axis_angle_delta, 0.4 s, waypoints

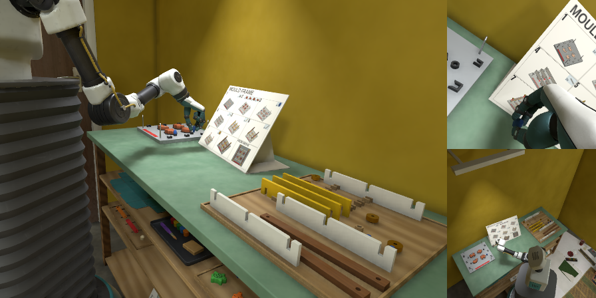R 512 -352 872, 0 -1 -100, 72 -70 0, 6, tips 15 35 124, 25 56 126, 6 56 125, -10 43 56, -22 42 51. Base. Camera -621 -828 1126, 92 28 -27, 30 -95 5

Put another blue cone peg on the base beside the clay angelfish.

position: -0.2 -0.5 0.0; rotation: 0.67 -0.74 0.11 0.3; gripper: 0.0; thumb: 0.3 1.5 -0.5; index: -0.3 -1.0 -0.4; middle: 0.0 -0.5 -0.2; ring: 0.0 0.0 0.0; little: 0.0 0.0 0.0
base: 0.3 0.6 1.2
